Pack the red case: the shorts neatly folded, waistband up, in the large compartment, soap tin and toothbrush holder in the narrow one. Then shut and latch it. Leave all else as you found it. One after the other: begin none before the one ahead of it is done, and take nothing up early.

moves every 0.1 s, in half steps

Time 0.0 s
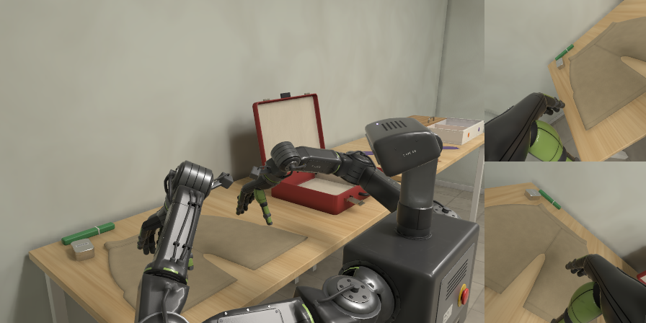C515 R506617517499600500428499569096t515488623i521606624m504606625r487607622l472604602e586590541 L459608441500600500572500430096t515512623i521394624m504394625r487393622l472396602e470600360

R503498500 L503498500
B503500504
B510498515
B520497529
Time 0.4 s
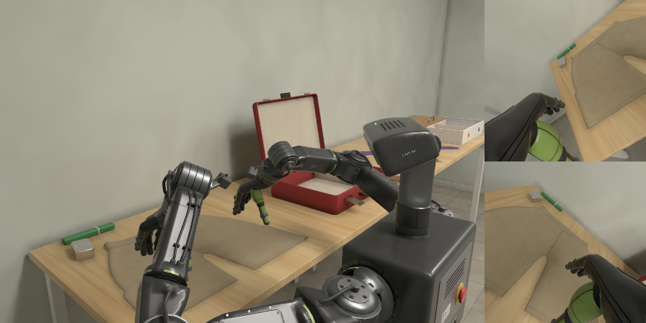C515 R502617516499600501426499567096t515488623i521606624m504606625r487607622l472604602e583590542 L457608438500600500574500433096t515512623i521394624m504394625r487393622l472396602e471600359

B529496543
B537495554
B543495563
B547495569
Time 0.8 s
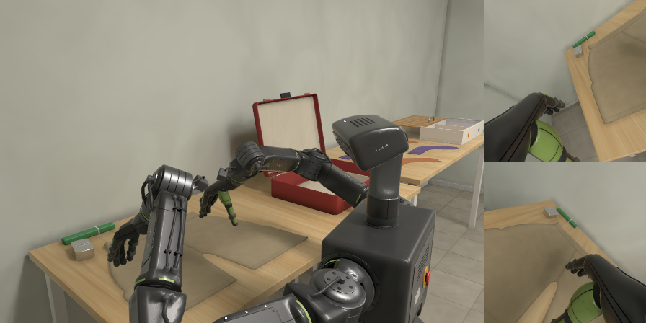C515 R476617513499600500415499553096t515488623i521606624m504606625r487607622l472604602e554590552 L445608429500600500585500447096t515512623i521394624m504394625r487393622l472396602e472600353

B549495571
B549495570
B546495567
B541495561
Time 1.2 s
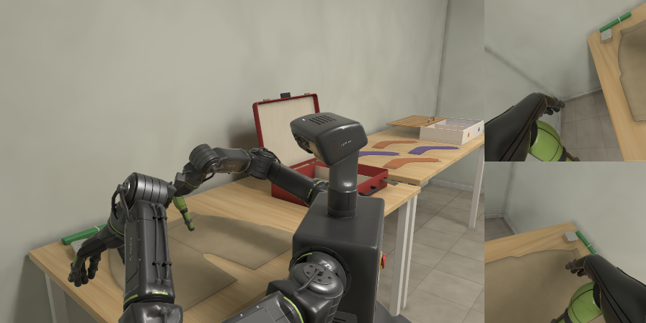C515 R445617504500600500406500534096t515488623i521606624m504606625r487607622l472604602e513590558 L433608415500600500594500466096t515512623i521394624m504394625r487393622l472396602e476600346

B534496551
B526497539
B517498525
B508499511
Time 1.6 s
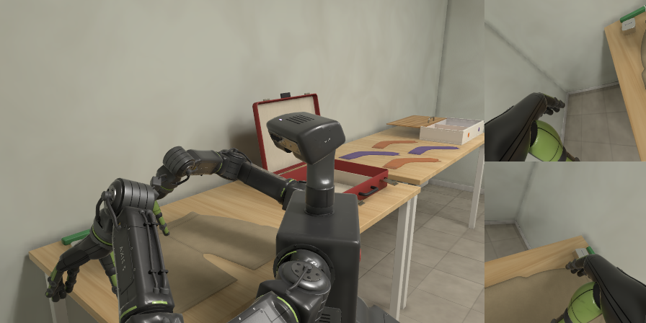C515 R431617496500600500403500524096t515488623i521606624m504606625r487607622l472604602e489589557 L428608406500600500597500476096t515512623i521394624m504394625r487393622l472396602e479600342

hold
hold
hold
hold
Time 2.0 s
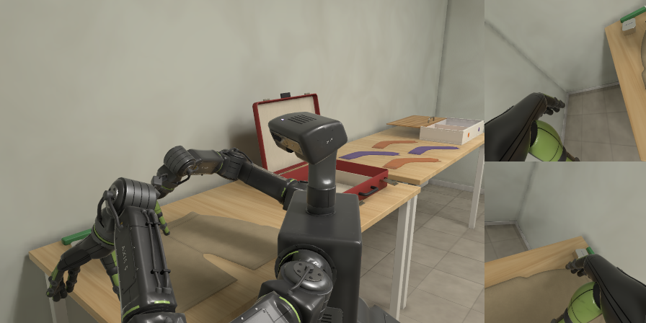C515 R431617496499600500403499524096t515488623i521606624m504606625r487607622l472604602e489590557 L429608406500600500597500476096t515512623i521394624m504394625r487393622l472396602e479600342

hold
hold
hold
hold
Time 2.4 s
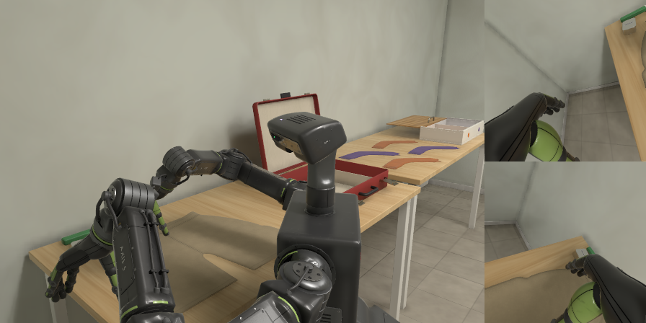C515 R431617496500600500403500524096t515488623i521606624m504606625r487607622l472604602e489590557 L428608406500600500597500476096t515512623i521394624m504394625r487393622l472396602e479600342

R503498500
R503502497496500498500
R503506492490500495500
R505510487485500492500e501506504
R508514482481500488500e503504506
